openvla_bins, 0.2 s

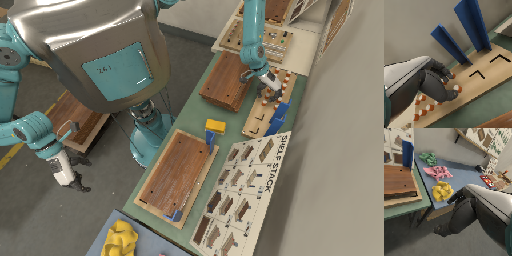R -347 161 648, 23 38 90, 18 89 -42, 47, tips 15 4 124, 15 89 126, 6 44 74. L 321 -135 849, 6 45 89, -92 -32 23, 32, tips 15 -23 124, 24 -69 125, 6 -71 125. Base. Camera 808, -6 -45 -89

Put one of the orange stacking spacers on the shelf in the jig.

128 128 128 128 128 128 124 128 128 128 128 128 128 128 128 128 130 129 131 128 128 128 72 128 128 128 128 128 128 128 128 128 128 128 128
